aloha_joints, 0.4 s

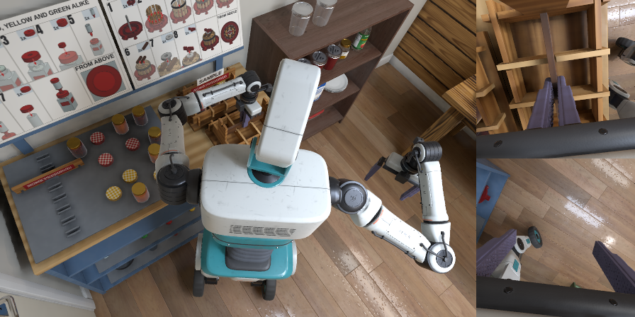R joints -60 56 83 132 -90 114 -140, 190 -484 1007, 0 0 -100, -50 -86 0, 128. L joints 74 14 -76 81 73 -97 9, 490 37 913, -1 1 -100, -82 -57 0, 8. Torso joints 399. Base. Camera -311 116 2054, 48 -5 -88, 4 -100 8
[1.284, 0.237, -1.330, 1.413, 1.267, -1.701, 0.159, 0.06, -1.048, 0.981, 1.440, 2.307, -1.574, 1.988, -2.448, 1.00, 0.399, 0.000, 0.000, 0.000]

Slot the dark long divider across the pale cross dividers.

[1.270, 0.238, -1.337, 1.409, 1.255, -1.686, 0.156, 0.00, -1.048, 0.981, 1.440, 2.307, -1.574, 1.988, -2.448, 1.00, 0.399, 0.000, 0.000, 0.000]
